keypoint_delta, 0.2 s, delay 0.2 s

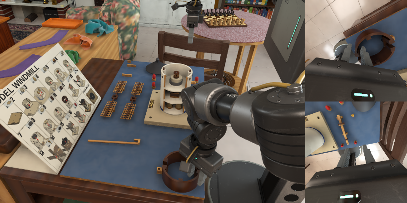R 178 428 1035, 0 100 0, 16 0 99, 40. L 132 589 410, 0 100 0, -65 1 76, 28. Base. Camera 661, 1 61 79, 100 -1 0

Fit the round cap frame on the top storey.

L500511500499499500499500500 B500500500
